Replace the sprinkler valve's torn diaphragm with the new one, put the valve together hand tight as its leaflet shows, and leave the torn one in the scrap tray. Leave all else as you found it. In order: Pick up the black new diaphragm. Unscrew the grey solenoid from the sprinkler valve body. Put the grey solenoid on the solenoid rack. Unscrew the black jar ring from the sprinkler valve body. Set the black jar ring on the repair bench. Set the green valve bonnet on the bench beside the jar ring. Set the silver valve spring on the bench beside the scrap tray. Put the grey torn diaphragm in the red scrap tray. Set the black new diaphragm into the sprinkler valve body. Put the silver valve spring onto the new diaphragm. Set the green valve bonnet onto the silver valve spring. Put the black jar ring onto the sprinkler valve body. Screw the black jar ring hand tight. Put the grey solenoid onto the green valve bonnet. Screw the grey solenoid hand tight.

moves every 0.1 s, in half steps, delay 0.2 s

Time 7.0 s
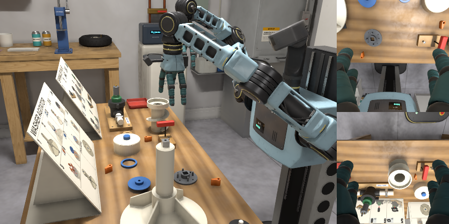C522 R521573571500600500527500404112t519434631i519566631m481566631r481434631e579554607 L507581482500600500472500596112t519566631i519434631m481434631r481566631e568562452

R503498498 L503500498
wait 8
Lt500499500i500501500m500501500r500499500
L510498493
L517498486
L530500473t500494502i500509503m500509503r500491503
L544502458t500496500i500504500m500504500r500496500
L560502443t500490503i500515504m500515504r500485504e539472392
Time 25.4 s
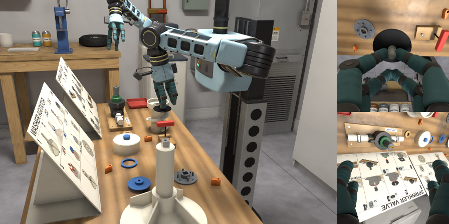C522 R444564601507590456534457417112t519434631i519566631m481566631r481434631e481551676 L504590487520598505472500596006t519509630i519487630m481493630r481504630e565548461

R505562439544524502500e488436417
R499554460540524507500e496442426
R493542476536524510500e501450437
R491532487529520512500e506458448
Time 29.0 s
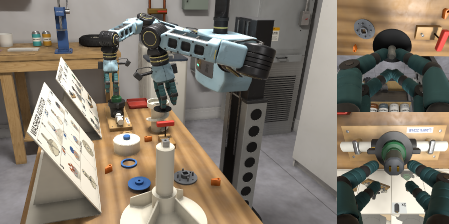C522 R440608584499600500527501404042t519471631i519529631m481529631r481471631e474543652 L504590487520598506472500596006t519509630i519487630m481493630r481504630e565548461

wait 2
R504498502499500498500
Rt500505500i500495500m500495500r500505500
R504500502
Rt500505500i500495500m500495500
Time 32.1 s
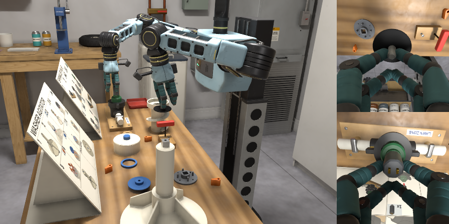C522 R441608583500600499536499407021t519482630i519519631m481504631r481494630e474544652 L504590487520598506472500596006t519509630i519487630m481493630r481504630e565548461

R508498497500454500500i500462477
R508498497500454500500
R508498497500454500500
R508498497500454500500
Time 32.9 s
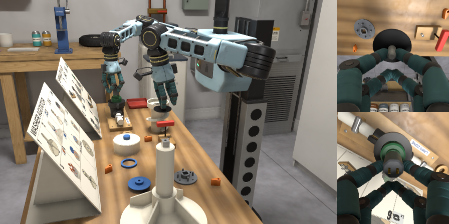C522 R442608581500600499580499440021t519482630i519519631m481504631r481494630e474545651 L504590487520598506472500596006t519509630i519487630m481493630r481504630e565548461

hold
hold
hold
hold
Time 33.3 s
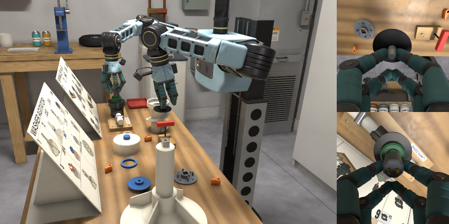C522 R443608581500600499587499451021t519482630i519519631m481504631r481494630e474545651 L504590487520598506472500596006t519509630i519487630m481493630r481504630e565548461

R507498503500484500500
R508498502500468500500
R510498501500456500500
R510498501498452501500
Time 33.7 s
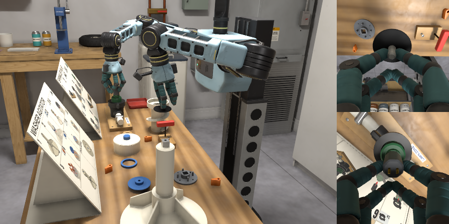C522 R443608580501600499590499457021t519482630i519519631m481504631r481494630e473545651 L504590487520598506472500596006t519509630i519487630m481493630r481504630e565549461

R511498502498450501500
R511498502500450500500
R511498502501450502500
R509498503501452502500
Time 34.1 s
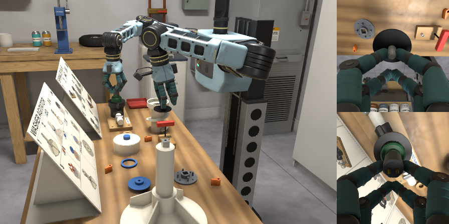C522 R444608580500600499599499485021t519482630i519519631m481504631r481494630e473546651 L504590487520598506472500596006t519509630i519487630m481493630r481504630e565548461

R511498505500452500500
R511498505500452500500
R511498505500450500500
R510498508498450501500
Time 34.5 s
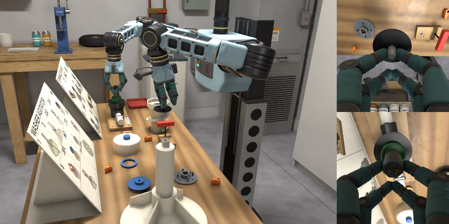C522 R446608580500600499600500509021t519482630i519519631m481504631r481494630e473547651 L504590487520598506472500596006t519509630i519487630m481493630r481504630e565548461

R510498508498450501500
R508498509500452500500
R508498509500452500500
R508498509500452500500
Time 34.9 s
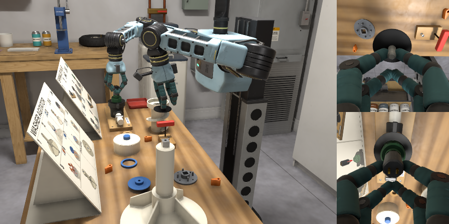C522 R447608580500600499593500538021t519482630i519519630m481504631r481494630e473548653 L504590487520598506472500596006t519509630i519487630m481493630r481504630e565548461

R508498509500450500500
R507500510501450502500
R507500510501450502500e501498504
R507498510498452501500
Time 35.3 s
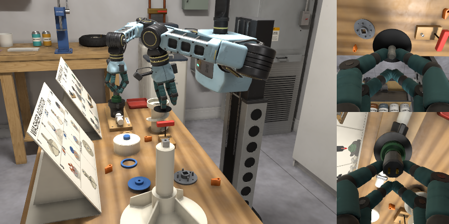C522 R448608581501600500576500565021t519482630i519519630m481504631r481494630e473549654 L504590487520598506472500596006t519509630i519487630m481493630r481504630e565548461

R507498510498452501500
R505498511498452501500i501462476
R504498509500452500500
R505498511500450500500
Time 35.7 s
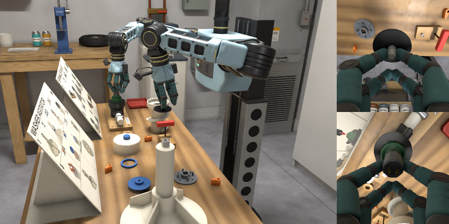C522 R449608582500600499557500582021t519482630i519519630m481504631r481494630e473548655 L504590487520598506472500596006t519509630i519487630m481493630r481504630e565548461

R503498512500450500500
R503498512498450501500
R502498511498452501500
R501498512500452500500
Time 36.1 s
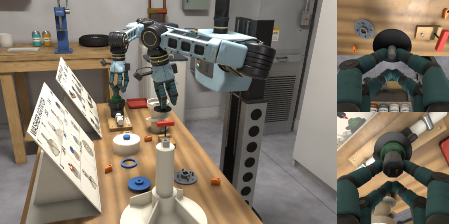C522 R450608584501600499528500596020t519482630i519519630m481504631r481494630e474549657 L504590487520598506472500596006t519509630i519487630m481493630r481504630e565548461

R501498512500452500500i501462477
R499498510500452500500
R498498511498452501500i501462477
R498498511498452501500i501462477
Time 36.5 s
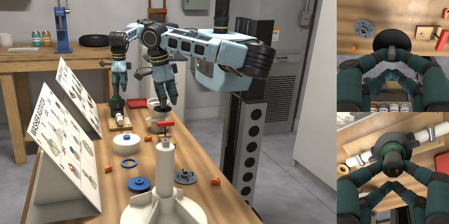C522 R450608585501600500500500600020t519482630i519519630m481504631r481494630e474550658 L504590487520598506472500596006t519509630i519487630m481493630r481504630e565548461

R498498511498452501500i501462477
R497498509501452502500i501462477e502496503
R497498509501450502500i501462477
R495498511498450501500i501462477
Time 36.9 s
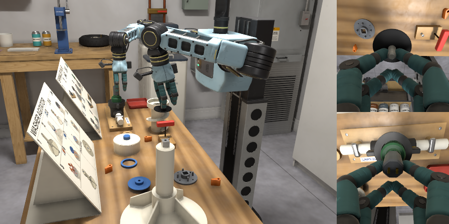C522 R450608586501600499475501597020t519482630i519519630m481504631r481494630e474551659 L504590487520598506472500596006t519509630i519487630m481493630r481504630e565548461

R496498508498452501500i501462477
R496498508498452501500i501462477
R494496506500452500500i501462477
R494496506500454500500t500524489i501462477
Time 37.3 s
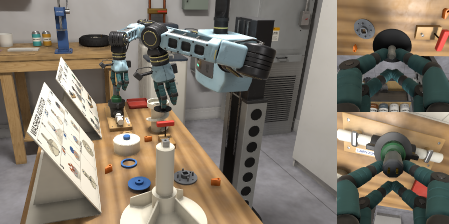C522 R449608588500600500445500584020t519482630i519519630m481504631r481494630e474551660 L504590487520598506472500596006t519509630i519487630m481493630r481504630e565548461

R495496503500468500500i501462477
R497496502498482501500i501462477
Ri501462476
Ri501462476
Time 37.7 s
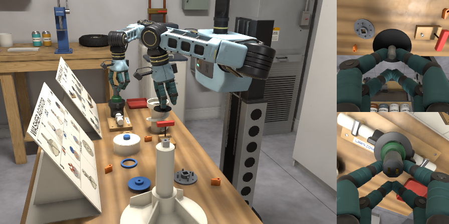C522 R448608589501600500429501570020t519482630i519519630m481504631r481494630e474552661 L504590487520598506472500596006t519509630i519487630m481493630r481504630e565548461

Ri501462477
Ri501462477
Ri501462476
Ri501462476
Ri502462476
Ri502462476
R500496500498498501500i502462476
R498496501498490501500i502462476
R497496502498478501500i502462476
R495496503500466500500i502462476
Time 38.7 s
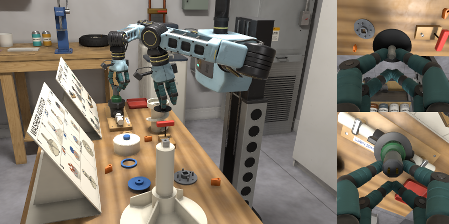C522 R448608589501600500428501569020t519482630i519519630m481504631r481494630e474552661 L504590487520598506472500596006t519509630i519487630m481493630r481504630e565548461

R495496503500460500500i502462476
R494496502500456500500i502462476
R494496502498454501500i502462476
R492496503498452501500i502462476
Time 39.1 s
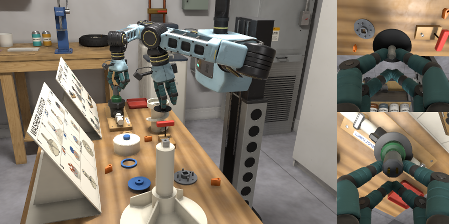C522 R447608589501600500416501554020t519482630i519519630m481504631r481494630e474552661 L504590487520598506472500596006t519509630i519487630m481493630r481504630e565548461

R491496501498452501500i502462476
R493496500498454501500i502462476
R493496500498454501500i502462476
R493496500498454501500i502462476e501496497
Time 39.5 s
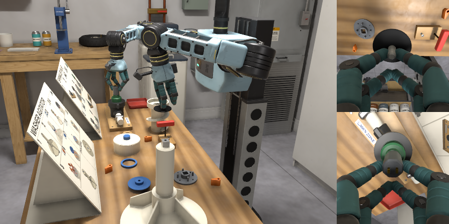C522 R446608590501600500404501528020t519482630i519519630m481504631r481494630e474553661 L504590487520598506472500596006t519509630i519487630m481493630r481504630e565548461

R493496500498454501500i502462476
R493496500498454501500i502462476
R493496500498454501500i502462476
R492496498498452501500i502462476
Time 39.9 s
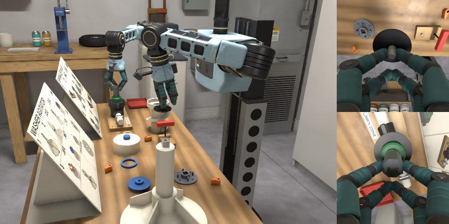C522 R445608590501600500400501502020t519482630i519519630m481504631r481494630e474553661 L504590487520598506472500596006t519509630i519487630m481493630r481504630e565549461

R493496497498452501500i502462476
R493496497500454500500i502462476
R493496497500454500500i502462476
R495496496498454501500i502462476
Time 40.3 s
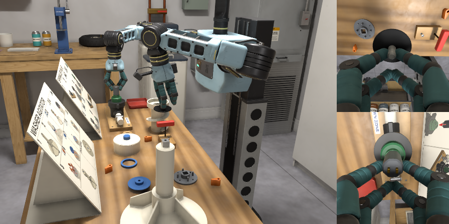C522 R443608590500600500403500474020t519482630i519519630m481504631r481494630e474554660 L504590487520598506472500596006t519509630i519487630m481493630r481504630e565549461

R495494496498454501500i502462476
R495494496498454501500i502462476
R497494495500452500500i502462476
R497494495498452501500i502462476 Lt500486493i500520490
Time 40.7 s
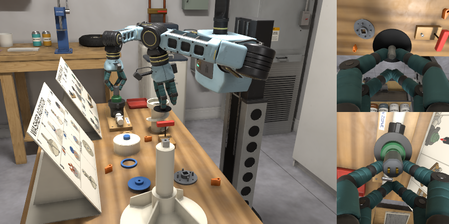C522 R442608589501600500412500452020t519482630i519519630m481504631r481494630e474554660 L504590487520598506472500596006t519509630i519487630m481493630r481504630e565549461

R498496494498458501500i502462476
R499496496498466501500i502462476
R502496496500476500500i502462476
Ri502462476
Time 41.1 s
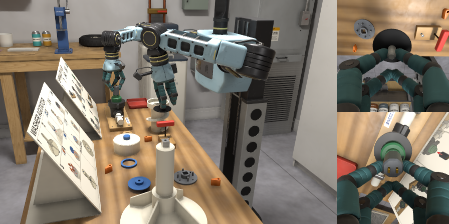C522 R441608588500600500431500428020t519482630i519519630m481504631r481494630e473555659 L504590487520598506472500596006t519509630i519487630m481493630r481504630e565549461

R503496498i502462476
Ri502462476
Ri502462476
Ri502462476
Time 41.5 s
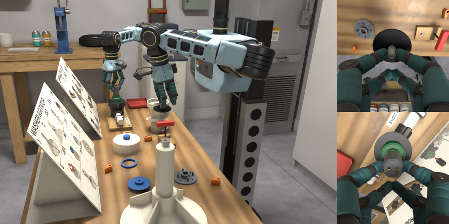C522 R441608588500600500437500423020t519482630i519519630m481504631r481494630e473555658 L504590487520598506472500596006t519509630i519487630m481493630r481504630e565549461

Ri502462476
Ri502462476
Ri502462476
Ri502462476
Ri502462476
Ri502462476
R503498501500500500500i502462476
Ri502462476
Ri502462476
Ri502462476
R503498501500500500500i502462476
Ri502462476
Ri502462476
Ri502462476
Rt500523489i502463477m500466473r500533475
Rt500512496i501480492m500482489r500517490
Rt500499500i500501500m500501500r500499500
Rt500498500i500502500m500502500r500498500
Rt500496500i500504500m500504500r500496500
Rt500489500i500511500m500517500r500482500
R501500502t500486500i500513500m500521500r500482500
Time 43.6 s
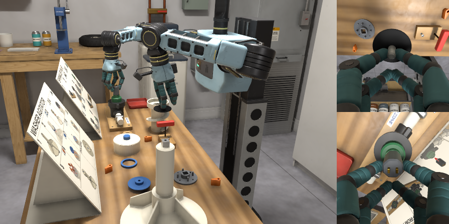C522 R441608588500600500437500422026t519479630i519521631m481506631r481492631e473555658 L504590487520598506472500596006t519509630i519487630m481493630r481504630e565549461

Rt500493500i500507500r500485500
Rt500501500i500499500r500492500
R502498503498512501500
R506496506498528501500m500502500
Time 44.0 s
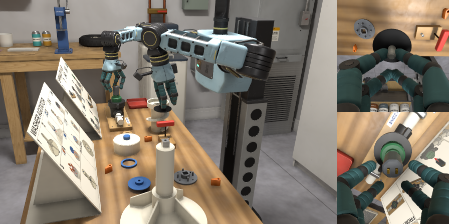C522 R441608588500600500437500422047t519468630i519531631m481525631r481475631e473555658 L504590487520598506472500596006t519509630i519487630m481493630r481504630e565549461

R510494508498554501500
R514496510499576498500
R517498511499594498500
R518500509499600498500
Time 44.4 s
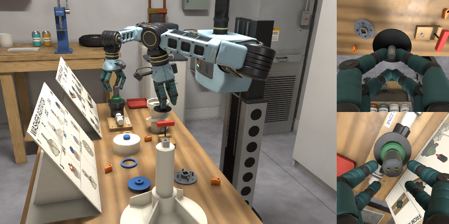C522 R442608588500600500423499436040t519471631i519528631m481528631r481472631e473555659 L504590487520598506472500596006t519509630i519487630m481493630r481504630e565549461

R519498507500604500500
R519498504502604499500
R520498501502604499500e502490499
R518500498499604498500
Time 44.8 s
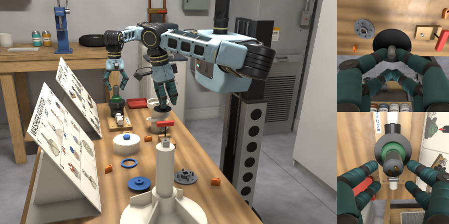C522 R444607590500600499401500489040t519471631i519528631m481528631r481472631e474554661 L504590487520598506472500596006t519509630i519487630m481493630r481504630e565549461

R517500496500604500500
R517500493500604500500
R516500492500602500500
R514498488500602500500
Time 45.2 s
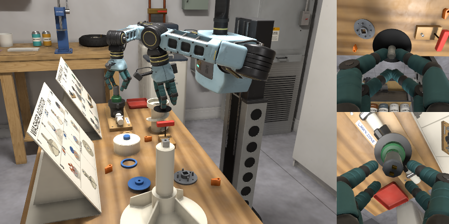C522 R447608589500600500409500542040t519471631i519528631m481528631r481472631e474553661 L504590487520598506472500596006t519509630i519487630m481493630r481504630e565549461

R513498487499602498500e498488487
R512498485499604498500
R507498486500604500500
R504500485500604500500
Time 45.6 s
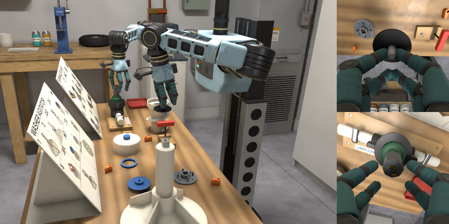C522 R449608587500600500449500586040t519471631i519528631m481528631r481472631e474552660 L504590487520598506472500596006t519509630i519487630m481493630r481504630e565549461

R502500484500604500500
R499500484500604500500
R497500485500604500500
R496500486500604500500
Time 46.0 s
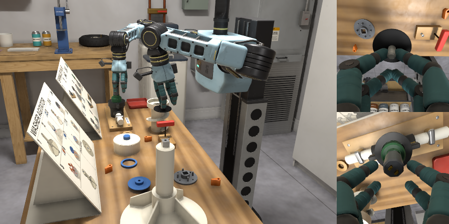C522 R450608584500600500515500599040t519471631i519528631m481528631r481472631e474550657 L504590487520598506472500596006t519509630i519487630m481493630r481504630e565549461

R492500488500604500500e498488482
R491498489500602500500
R487498492500602500500
R487498494500604500500
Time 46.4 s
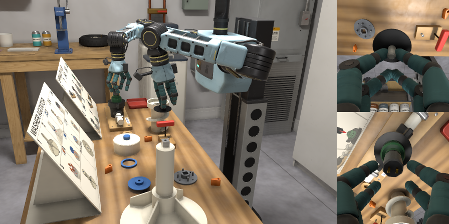C522 R449608582500600500569500572040t519471631i519528631m481528631r481472631e473549654 L504590487520598506472500596006t519509630i519487630m481493630r481504630e565548461

R485498496500604500500
R484498498500604500500
R484500501500602500500
R483500504500602500500
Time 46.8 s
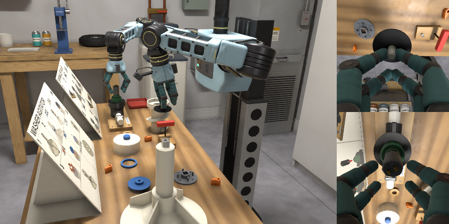C522 R446608580500600500598500519040t519471631i519528631m481528631r481472631e473548652 L504590487520598506472500596006t519509630i519487630m481493630r481504630e565548461

R483500507500604500500e503490493
R484498508500604500500
R488498511500604500500
R489498512500602500500
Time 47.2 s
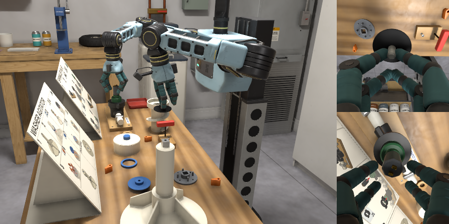C522 R443608580500600500591499460040t519471631i519528631m481528631r481472631e473547651 L504590487520598506472500596006t519509630i519487630m481493630r481504630e565549461

R491500516500604500500
R492500517500604500500
R497500517500592500500
R498500516500576500500
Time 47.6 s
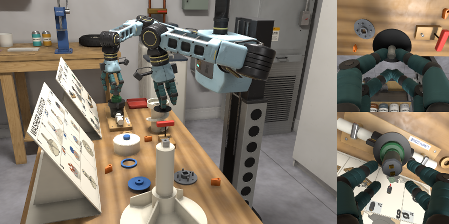C522 R441608582500600500552500414040t519471631i519528631m481528631r481472631e474545652 L504590487520598506472500596006t519509630i519487630m481493630r481504630e565549461

R501500512500550500500
R500500507500528500500
hold
hold
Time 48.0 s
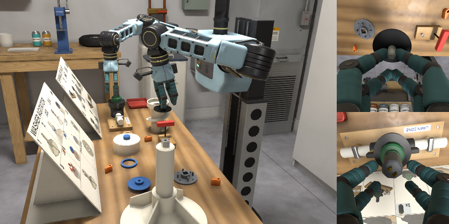C522 R441608584500600500512500401040t519471631i519528631m481528631r481472631e474545653 L504590487520598506472500596006t519509630i519487630m481493630r481504630e565549461

hold
Rt500504500i500496500m500495500r500505500
hold
Rt500504500i500496500m500495500
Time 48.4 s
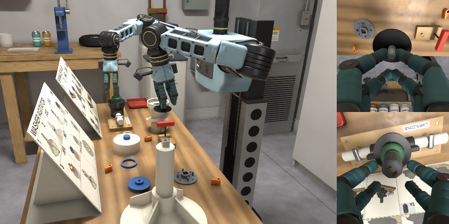C522 R440608584500600500509500400039t519472631i519527631m481527631r481473631e474545653 L504590487520598506472500596006t519509630i519487630m481493630r481504630e565549461

Rt500504500i500496500m500495500r500505500
Rt500504500i500496500m500495500r500505500
Rt500504500i500496500m500495500
Rt500504500i500496500m500495500r500505500
